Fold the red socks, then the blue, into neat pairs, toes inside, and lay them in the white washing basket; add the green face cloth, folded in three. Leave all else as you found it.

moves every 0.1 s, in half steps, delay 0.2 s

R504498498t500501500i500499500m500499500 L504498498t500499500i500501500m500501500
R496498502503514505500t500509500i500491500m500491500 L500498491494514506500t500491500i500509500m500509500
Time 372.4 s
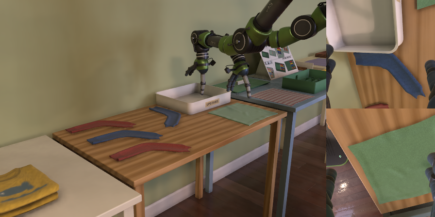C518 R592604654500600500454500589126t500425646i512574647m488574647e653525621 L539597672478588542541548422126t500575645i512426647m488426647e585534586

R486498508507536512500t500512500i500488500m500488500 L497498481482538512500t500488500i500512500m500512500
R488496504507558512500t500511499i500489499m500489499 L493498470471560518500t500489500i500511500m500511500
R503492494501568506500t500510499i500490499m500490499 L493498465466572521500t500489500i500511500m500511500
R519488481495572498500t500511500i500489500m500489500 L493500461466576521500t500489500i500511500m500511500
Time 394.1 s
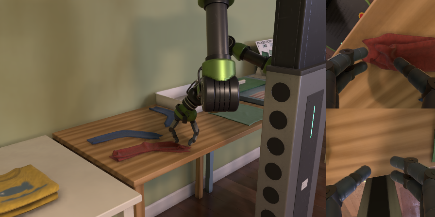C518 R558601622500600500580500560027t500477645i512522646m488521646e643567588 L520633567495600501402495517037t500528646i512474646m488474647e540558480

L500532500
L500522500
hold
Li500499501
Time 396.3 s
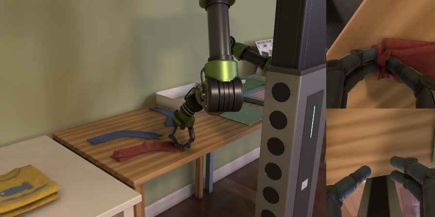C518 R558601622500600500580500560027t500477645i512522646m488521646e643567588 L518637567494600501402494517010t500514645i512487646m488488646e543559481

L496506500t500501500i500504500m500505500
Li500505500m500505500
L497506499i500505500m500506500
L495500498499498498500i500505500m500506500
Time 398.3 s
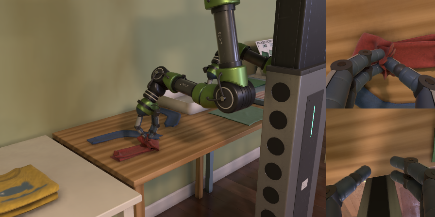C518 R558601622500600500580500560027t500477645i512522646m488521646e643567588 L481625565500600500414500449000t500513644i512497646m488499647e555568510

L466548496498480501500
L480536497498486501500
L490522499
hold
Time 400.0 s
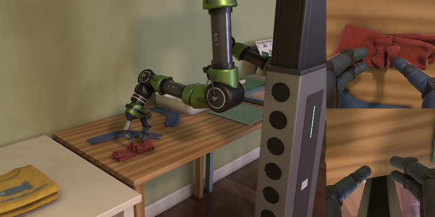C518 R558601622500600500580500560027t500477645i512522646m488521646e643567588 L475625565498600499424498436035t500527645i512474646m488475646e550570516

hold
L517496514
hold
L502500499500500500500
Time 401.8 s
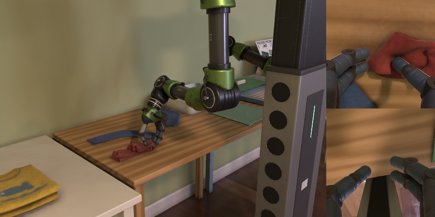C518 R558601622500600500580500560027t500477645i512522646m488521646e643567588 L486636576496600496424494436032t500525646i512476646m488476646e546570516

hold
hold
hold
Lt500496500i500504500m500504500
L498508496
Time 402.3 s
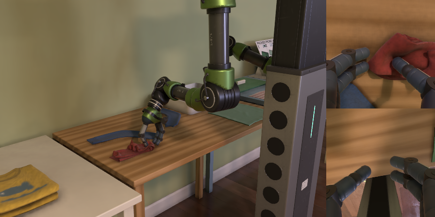C518 R558601622500600500580500560027t500477645i512522646m488521646e643567588 L486637576495600496424493436032t500525645i512476646m488476646e546570516

L497508495t500496500i500504500m500504500
Lt500501500i500504500m500504500
L498506496i500504500m500504500
L498506496i500504500m500504500
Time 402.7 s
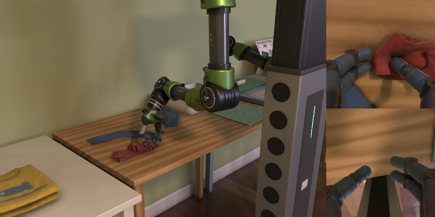C518 R558601622500600500580500560027t500477645i512522646m488521646e643567588 L486637575495600496424493436025t500523645i512481646m488480646e546570516

L497506495i500504500m500504500
L497506495i500504500m500505500
L496506493i500504500m500505500
L496506493i500504500m500505500
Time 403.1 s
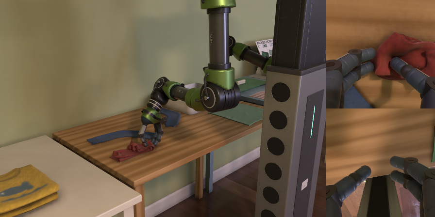C518 R558601622500600500580500560027t500477645i512522646m488521646e643567588 L485637575495600496424494436020t500522644i512485646m488484647e547570516

L496506493i500504500m500505500
L496506493i500504500m500505500
L496506493i500505500m500505500
L496506493i500505500m500506500
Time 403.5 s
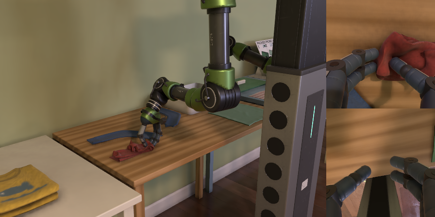C518 R558601622500600500580500560027t500477645i512522646m488521646e643567588 L485637574495600496424494436015t500522644i512490646m488490647e547570516

L496506493i500505500m500506500
Li500505500m500506500
L497506495i500505500m500506500
L497504495t500502502i500501500m500503499
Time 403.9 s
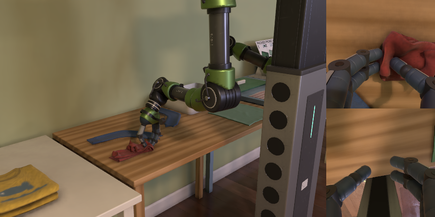C518 R558601622500600500580500560027t500477645i512522646m488521646e643567588 L484637574495600496424494436010t500522644i512494647m488494647e547570516

L494496494t500492498i500507496m500509495
L493486490t500482494i500514492m500516491
L484466483t500477490i500518490m500519489
L476446477502500499500
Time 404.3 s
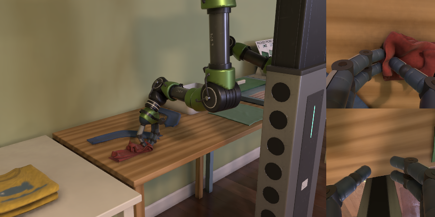C518 R558601622500600500580500560027t500477645i512522646m488521646e643567588 L484636573495600496424494436003t500519644i512499645m488499646e547570516

L468436470502500499500m500518490
L463434465502500499500t500482492
L457440462501500497500
L452446458501500497500
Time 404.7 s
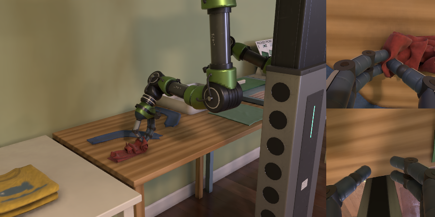C518 R558601622500600500580500560027t500477645i512522646m488521646e643567588 L479627569497600497424496436000t500516643i512502644m488501645e549570516

L446458454
L441470450502500499500
L439488446502500499500
L439504446502500499500
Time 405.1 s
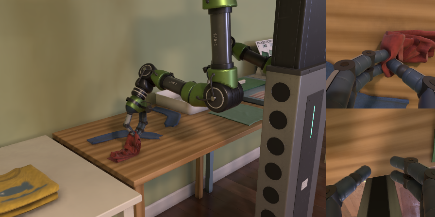C518 R558601622500600500580500560027t500477645i512522646m488521646e643567588 L470620562498600498423498436000t500516643i512502644m488501645e550570518

L443522449502500499500
L448538453
L455548458
L463552465500500500500
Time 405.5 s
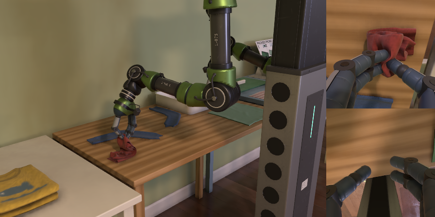C518 R558601622500600500580500560027t500477645i512522646m488521646e643567588 L461622554500600500423500436000t500516643i512502644m488501645e548570521

L473550476
L482542483500500500500
L491528491
L497514495
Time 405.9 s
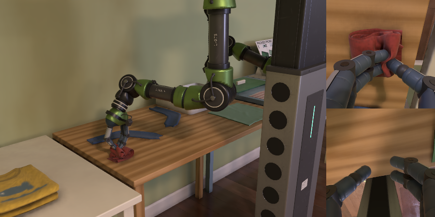C518 R558601622500600500580500560027t500477645i512522646m488521646e643567588 L456630550500600500423500436000t500516643i512502644m488501645e547570523

hold
hold
hold
hold
hold
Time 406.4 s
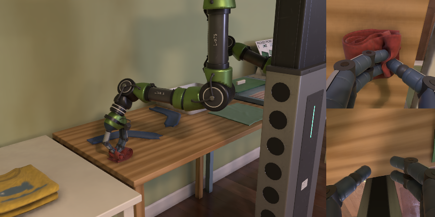C518 R558601622500600500580500560027t500477645i512522646m488521646e643567588 L455632549500600500423500436000t500516643i512502644m488501645e546570523

hold
hold
L504500498
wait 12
L495500496
L492498493t500487495i500507496m500510494
L490496490t500499500i500489501m500491500
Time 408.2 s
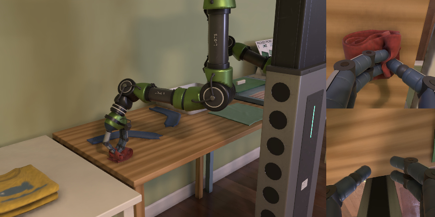C518 R558601622500600500580500560027t500477645i512522646m488521646e643567588 L455632549500600500423500436000t500516643i512502644m488501645e546570523

L489488488t500510502i500473502m500475501
L490472490t500514503
R500500500 L494456494t500514503i500478502m500477501
R488506502500504500500 L514444506500506500500t500506501i500489501m500489500
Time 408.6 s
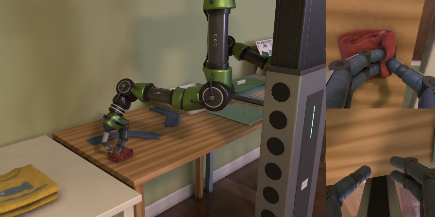C518 R558601622500600500580500560027t500477645i512522646m488521646e643567588 L453631547500600500423500436017t500520644i512487645m488487646e545570524

R470512507500508500500 L540440519500514500500t500501500i500495500m500495500
R446522513500514500500 L575444542500524500500i500499500
R426528519500518500500 L603450561500532500500
R410534523501522502500 L623456572500538500500
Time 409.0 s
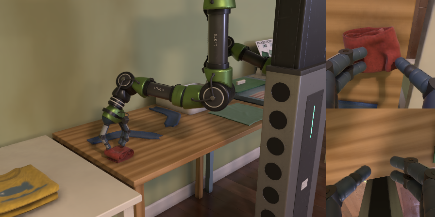C518 R555603623500600500582500558027t500477645i512522646m488521646e640568591 L456623549500600500421500439040t500529646i512472646m488472647e549570522

R405536526501524502500 L633460578502542499500
R402538525501524502500 L636462579502544499500
R401538526501524502500 L637462578501544497500
R401538526501524502500 L638462580501544497500
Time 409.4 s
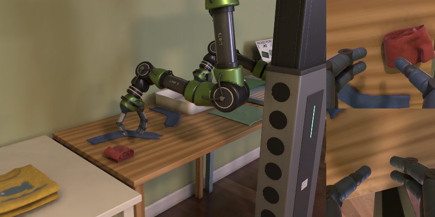C518 R541608627500600500588500547027t500477645i512522646m488521646e630570598 L475616560499600499410499457040t500529645i512472647m488472647e557568511

R401538526501526502500 L638460580501544497500
R401538526501526502500 L638462580501544497500
R402538525501526502500 L638460580501542497500
R402538525501524502500 L638462580501542497500
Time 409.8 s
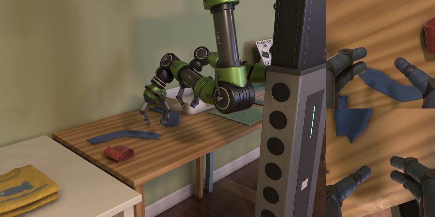C518 R524615631501600500594500535027t500477645i512522646m488521646e617570604 L497609573499600499402499480040t500529645i512472647m488472647e552566500

R407536525501522502500 L632464577503540496500
R433526518501516502500 L598474556503530496500
L557484531
hold
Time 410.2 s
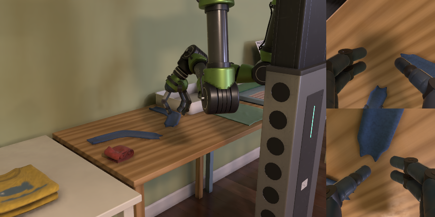C518 R508621636501600500598499522027t500477645i512522646m488521646e604569609 L518603586499600499400499503040t500529645i512472647m488472647e541568502

hold
hold
hold
hold
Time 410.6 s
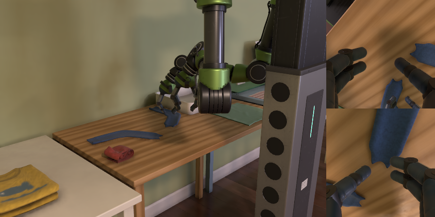C518 R505622636500600500598500519027t500477645i512522646m488521646e603569609 L523602588500600500400500508040t500529645i512472647m488472647e540568503

R506520508
R510540515
R515556519
R515556519500498500500
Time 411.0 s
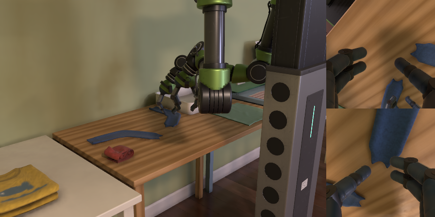C518 R506624637500600500598500520027t500477645i512522646m488521646e604569609 L523602588500600500400500508040t500529645i512472647m488472647e540568504

R512550514
R507544510
R504538503
R503534501
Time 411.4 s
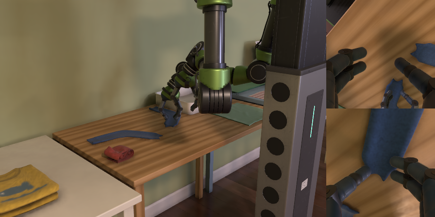C518 R508633640500600500598500520027t500477645i512522646m488521646e604569610 L523602588500600500400500508040t500529645i512472647m488472647e540568504

R502522499
hold
hold
hold
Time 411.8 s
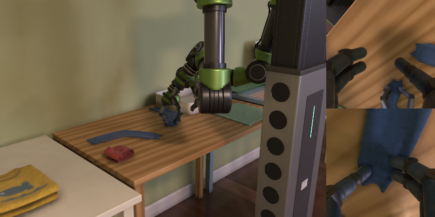C518 R508637640500600500598500520026t500478645i512522646m488521646e603569610 L523602588500600500400500508040t500529645i512472647m488472647e540568504

Rt500503499i500498500m500498500
Rt500507498i500495499m500496499
Rt500513496i500490498m500491498 Lt500495500i500505500m500505500
R504506500t500519492i500485495m500485495
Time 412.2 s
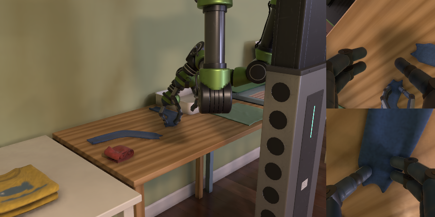C518 R508637640500600500598500521022t500481644i512520646m488520646e603569610 L523602588500600500400500508040t500529645i512472647m488472647e541568504

Rt500519491i500484494m500484494 Lt500495500i500505500m500505500
Rt500514493i500487495m500487495 Li500502500m500502500
Rt500509496i500490497m500490497 Lt500491497i500507498m500507498
Rt500509496 Lt500497499i500502499m500502499
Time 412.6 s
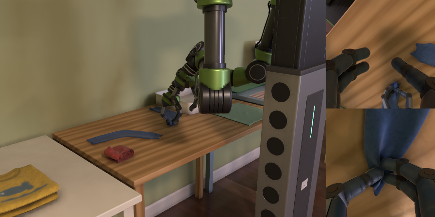C518 R508638641500600500598500520000t500496638i512508642m488508642e603569610 L523602589500600500400500508029t500524645i512477646m488477646e541568504

Rt500510496i500490497m500490497 Lt500492498i500506499m500506499
Rt500511495i500490496m500490496 Lt500503501i500498501m500499501
R500500500t500512495i500489496m500489496 Lm500498501
Lt500505502
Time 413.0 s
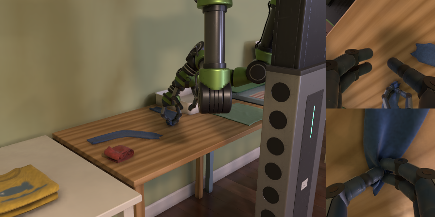C518 R508638641500600500598500520000t500496639i512507643m488507643e603569610 L523602588500600500400500508018t500517644i512482645m488481645e540568504

Rt500512494i500488495m500488495
R503502501t500513494
Ri500487495m500487495
hold
R501502502t500514493i500487494
Ri500486494m500486494
R502502504
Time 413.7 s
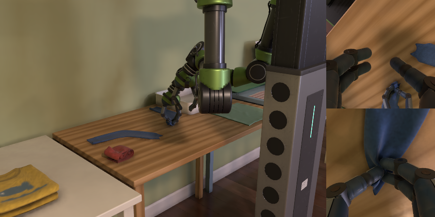C518 R508638641500600500598500520000t500496641i512507644m488507644e603569610 L523602588500600500400500508026t500522646i512479646m488479646e541568504

hold
R508498498t500515492
R519488492
R534480486500496500500
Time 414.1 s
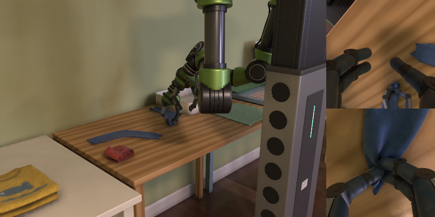C518 R508638641500600500598500520000t500496641i512507644m488507644e603569610 L523602588500600500400500508026t500522646i512479646m488479646e541568504

R546476480500490500500i500486493m500486493
R559480475500482500500
R572488468500474500500
R580494466500466500500
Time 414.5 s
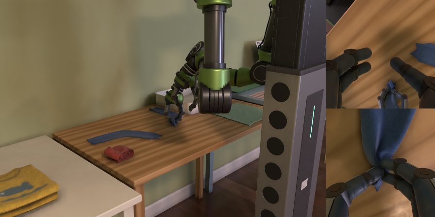C518 R513635639500600500597500523000t500496641i512507645m488507645e607570608 L523602589500600500400500508026t500522646i512479646m488479646e540568504

R583498464500462500500
R586498465500460500500 L493504524
R588498464500460500500 L478510569500502500500
R588498464500460500500 L462516611
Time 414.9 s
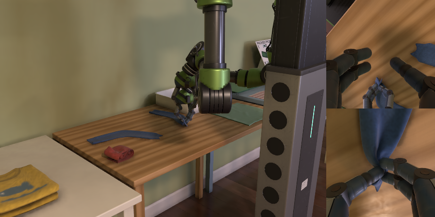C518 R525634634500600500591500541000t500496641i512507645m488507645e618570604 L523602588500600500400500508026t500522646i512479646m488479646e540568504

R588500464499460498500 L453518636501504502500
R586500465499460498500 L449518646
R587500463497460499500 L449518646501504502500
R572498468497468499500 L448518644
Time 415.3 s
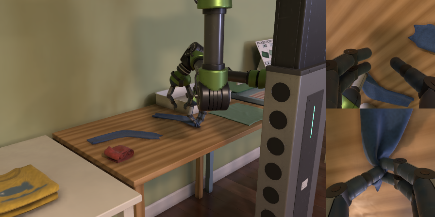C518 R541634627500600501578500562000t500496641i512507645m488507645e631570597 L516605609500600500400500509026t500522646i512479646m488479646e541570524

R545498478500480500500 L450520643500504500500
R521498489500490500500 L449520646
L449520646503504501500
L450522640
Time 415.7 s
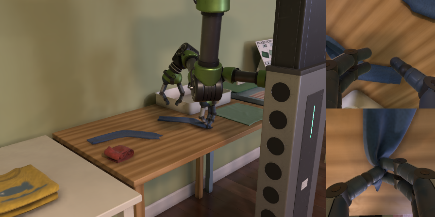C518 R550634623499600500568500573000t500496641i512507645m488507645e637568593 L507609632501600499401501511026t500522646i512479646m488479646e537568547

L455526628
L465540603503502501500
L476558570
L488560536
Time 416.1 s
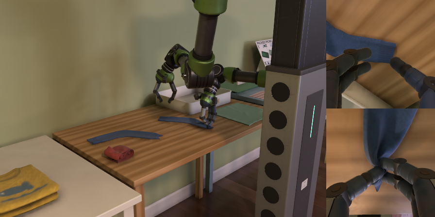C518 R550634624500600500568500573000t500496641i512507645m488507645e637568593 L500613654500600499401501513026t500522646i512479646m488479646e533561567

L496542514
hold
hold
hold
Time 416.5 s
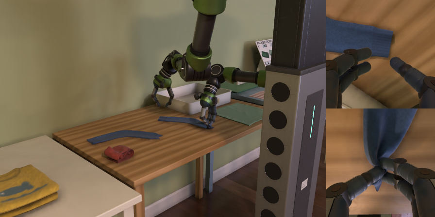C518 R550634623500600500568500573000t500496641i512507645m488507645e637568593 L498621659500600500401500513026t500522646i512479646m488479646e532558572

hold
L501522497500504500500
L502544495500508500500
L502562492500510500500
